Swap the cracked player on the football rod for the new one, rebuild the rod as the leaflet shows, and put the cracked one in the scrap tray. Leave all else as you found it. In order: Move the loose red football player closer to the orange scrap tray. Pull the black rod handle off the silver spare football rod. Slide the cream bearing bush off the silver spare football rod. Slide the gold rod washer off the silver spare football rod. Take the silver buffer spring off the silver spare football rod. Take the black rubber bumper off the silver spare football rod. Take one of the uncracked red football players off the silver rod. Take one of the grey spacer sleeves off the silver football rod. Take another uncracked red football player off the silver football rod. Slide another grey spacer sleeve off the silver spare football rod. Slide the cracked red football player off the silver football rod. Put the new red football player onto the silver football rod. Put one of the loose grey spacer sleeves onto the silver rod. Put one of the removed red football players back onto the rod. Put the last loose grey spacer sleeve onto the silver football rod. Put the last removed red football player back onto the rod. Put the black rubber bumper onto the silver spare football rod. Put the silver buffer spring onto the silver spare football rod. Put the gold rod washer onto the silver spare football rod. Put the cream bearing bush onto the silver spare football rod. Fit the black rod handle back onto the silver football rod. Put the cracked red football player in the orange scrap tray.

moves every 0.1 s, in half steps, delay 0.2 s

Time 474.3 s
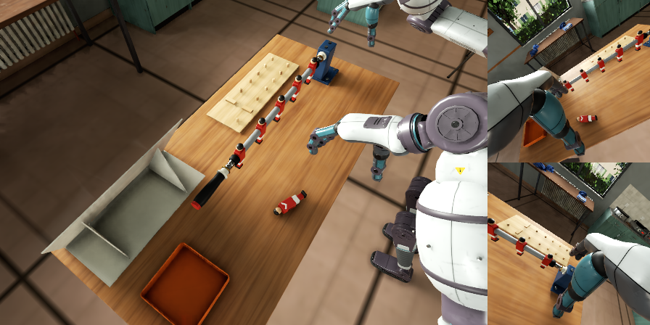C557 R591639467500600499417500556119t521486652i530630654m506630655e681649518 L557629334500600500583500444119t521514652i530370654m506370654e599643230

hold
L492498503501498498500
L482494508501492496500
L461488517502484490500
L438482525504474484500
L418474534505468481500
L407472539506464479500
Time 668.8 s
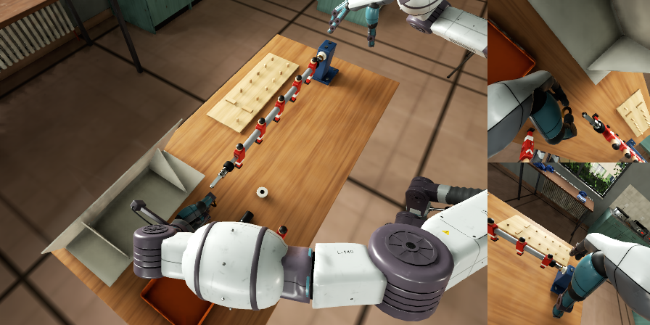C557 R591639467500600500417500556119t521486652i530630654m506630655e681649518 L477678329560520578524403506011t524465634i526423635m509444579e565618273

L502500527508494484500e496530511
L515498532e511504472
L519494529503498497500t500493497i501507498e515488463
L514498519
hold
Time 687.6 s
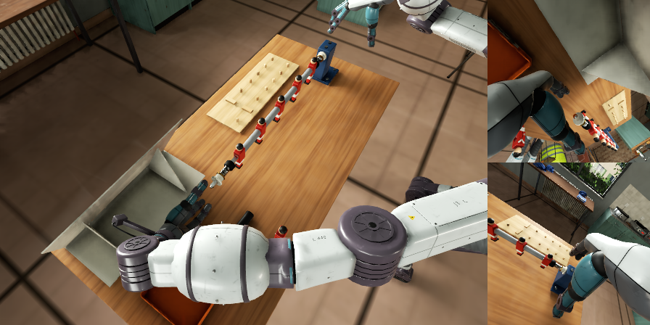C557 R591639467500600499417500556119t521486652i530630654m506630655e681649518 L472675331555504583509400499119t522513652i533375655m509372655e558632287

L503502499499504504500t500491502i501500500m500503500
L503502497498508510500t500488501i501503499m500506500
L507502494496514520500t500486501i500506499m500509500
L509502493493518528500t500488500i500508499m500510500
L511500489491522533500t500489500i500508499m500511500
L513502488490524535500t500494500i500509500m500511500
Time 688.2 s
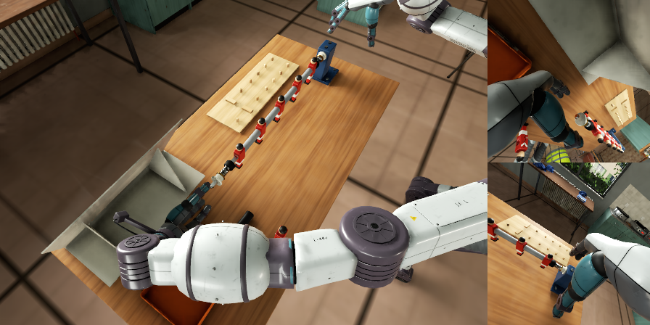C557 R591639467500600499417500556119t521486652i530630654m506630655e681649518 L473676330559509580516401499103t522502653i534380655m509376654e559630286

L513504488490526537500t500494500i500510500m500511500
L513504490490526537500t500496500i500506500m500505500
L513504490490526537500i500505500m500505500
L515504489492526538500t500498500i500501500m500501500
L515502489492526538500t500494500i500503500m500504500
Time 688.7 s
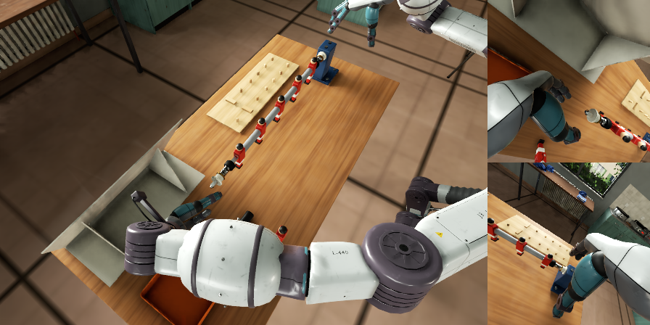C557 R591639467500600499417500556119t521486652i530630654m506630655e681649518 L477677327569535564545411499076t522490653i533394654m509392654e564622274

L517502490492524538500t500499500i500501500m500502500
L517504490490524537500t500497500i500502500
L517504490490526537500t500502500i501500500
L517504490492526536500
L520506488492526536500
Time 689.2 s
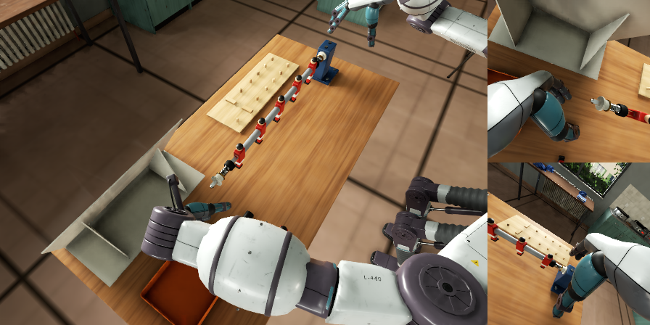C557 R591639467500600499417500556119t521486652i530630654m506630655e681649518 L480680323566562544571430492069t522486653i533396654m509396654e572619260

L520506488490526537500
L520504488490526537500i499500500
L520506488492526536500
L520508488492526536500
L520508488492526536500
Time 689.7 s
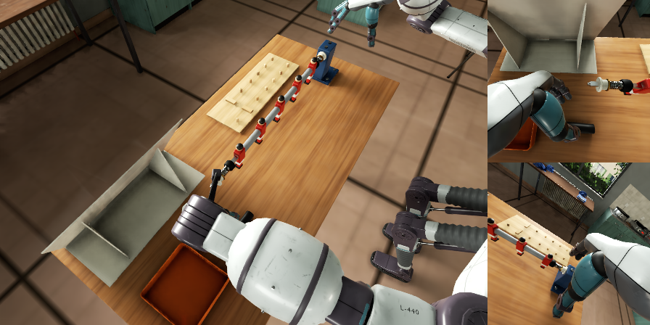C557 R591639467500600499417500556119t521486652i530630654m506630655e681649518 L484682320550584523586455478070t522487653i534396654m509396654e581620247

L521508489492526536500
L522508487492526536500
L522508487492526536500
L520508488491524533500
L517508490492520531500
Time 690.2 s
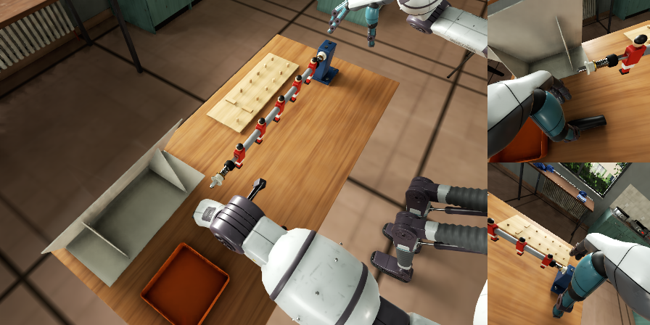C557 R591639467500600499417500556119t521486652i530630654m506630655e681649518 L489684316521598507589484457071t522487653i533396654m509396654e595629233

L514506493495516524500
L509506493497510514500
hold
L500502500500502500500
hold
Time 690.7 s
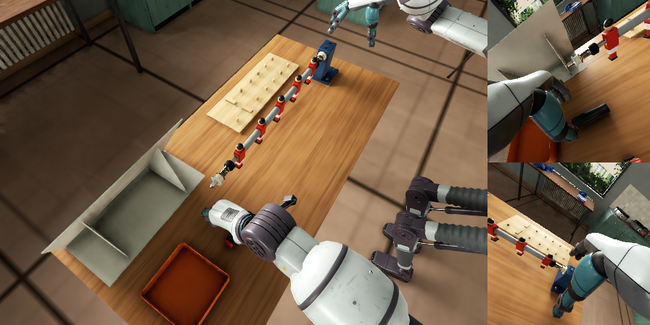C557 R591639467500600499417500556119t521486652i530630654m506630655e681649518 L492686313501600500583500445071t522487653i533396654m509396654e602634227

hold
L511504504500498500500t500498500i500502500m500502500
L523510511500496500500t500495500i500505500m500505500
L536520518500494500500t500495500
L539530522500492500500t500495500i500505500m500505500
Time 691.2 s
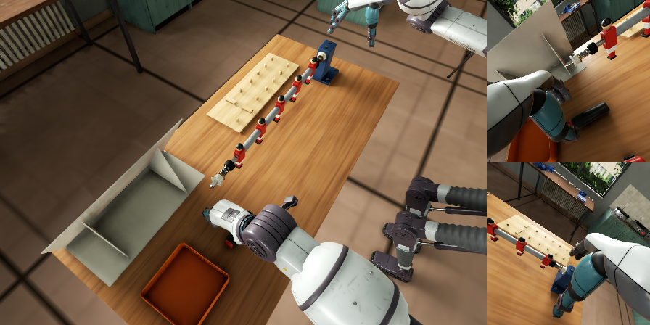C557 R591639467500600499417500556119t521486652i530630654m506630655e681649518 L492686313500600500583500444070t522487653i533397654m509396654e602634227

L528544515t500496500i500505500m500505500
L512554507t500496500i500505500m500505500
L502552501t499497500i500505500m500505500
L500540500t499497500i500505500m500505500
L500522500t500496500i500505500m500505500
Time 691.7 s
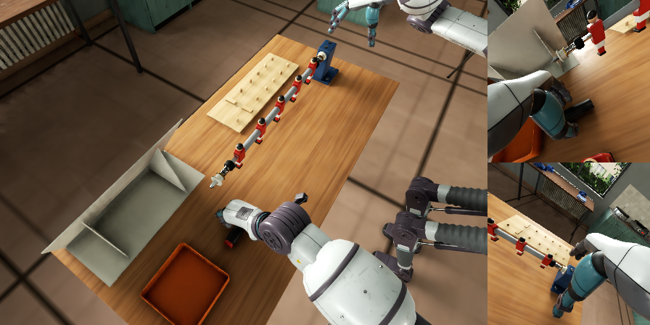C557 R591639467500600499417500556119t521486652i530630654m506630655e681649518 L499695317500600500585500448055t522480653i533405654m509404654e605637225

Lt500496500i500504500m500505500
Lt500496500i500504500m500505500
Lt500496500i500504500m500505500
Lt500496500i500504500m500505500
Lt500496500i500504500m500505500
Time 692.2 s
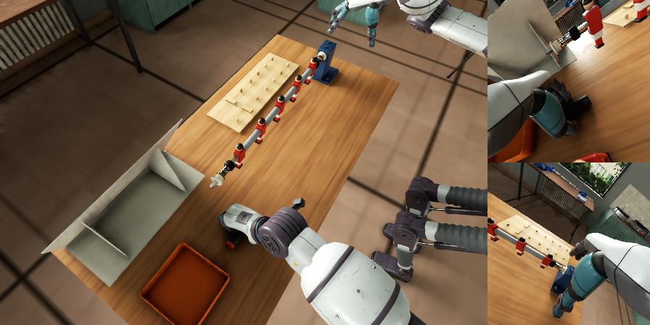C557 R591639467500600499417500556119t521486652i530630654m506630655e681649518 L499701317500600500585500448042t521475653i533412654m509412654e605637225

Lt500496500i500504500m500505500
Lt500496500i500504500m500505500
Lt500496500i500505500m500505500
Lt500496500i500505500m500505500
Lt500499500i501500500m500501500
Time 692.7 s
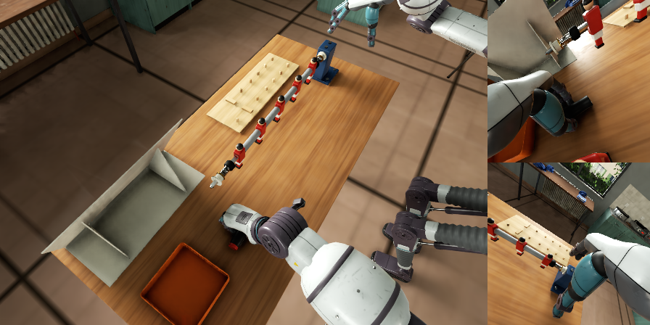C557 R591639467500600499417500556119t521486652i530630654m506630655e681649518 L499701317500600500585500448029t522469653i533419655m509420655e605637225

Lt500489498i500503499m500504498
Lt502479494i499508497m500509496
Lt502473491i498512496m499512494
Li498512496
Lt502474492i498514496m499514494
L500498500
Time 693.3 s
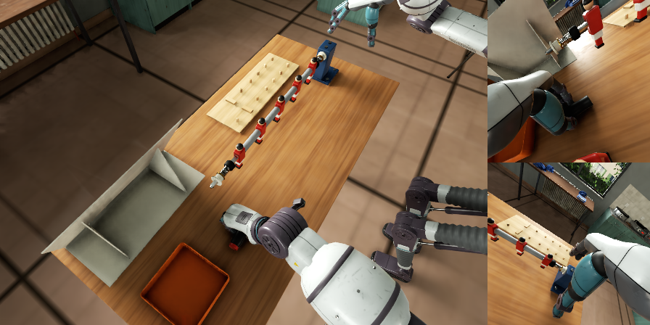C557 R591639467500600499417500556119t521486652i530630654m506630655e681649518 L499701317500600500585500448024t522465653i534421654m509422655e605637225

L500486500
L500472500
L496456500
L487446499
L466444499
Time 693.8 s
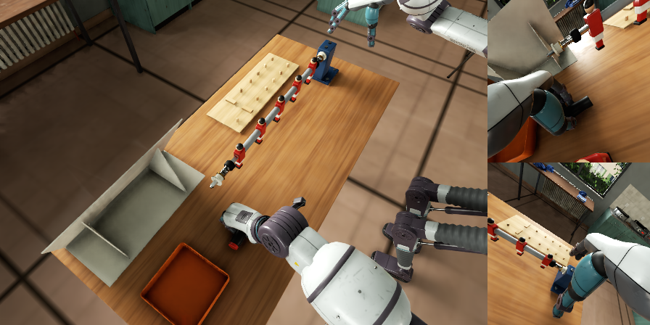C557 R591639467500600499417500556119t521486652i530630654m506630655e681649518 L499698317500600500585500448023t522466653i533421654m509422654e605637225

L442448499500502500500
L415450498500504500500
L396452497500504500500
Re500498500 L390452500500504500500e433452560
L397452500499504502500
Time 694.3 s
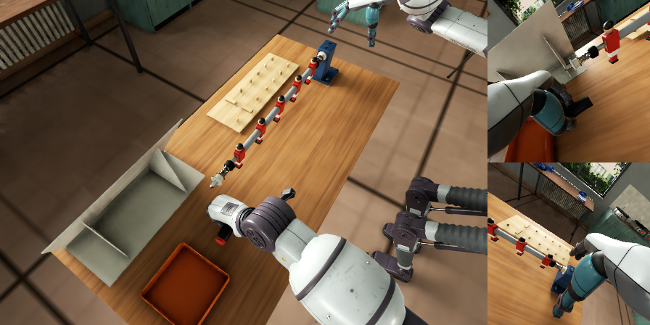C557 R591639467500600500417500556119t521486652i530630654m506630655e681649518 L488685317500600500585500447023t522466653i533421654m509422654e598631230

L419464504
L444470510
L477484521499500502500
L501490530
L513496531
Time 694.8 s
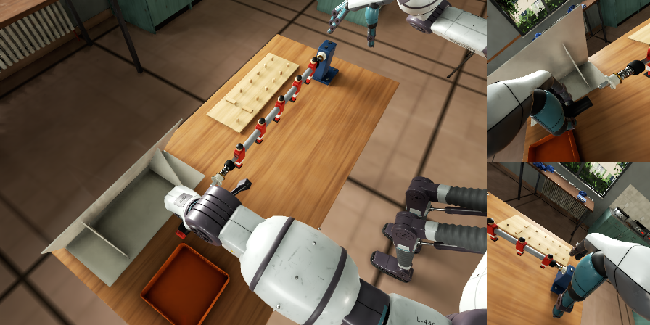C557 R591639467500600500417500556119t521486652i530630654m506630655e681649518 L465675318501600500583499444023t522466653i533421654m509422654e583621245

L515498527
L511500515
hold
hold
hold
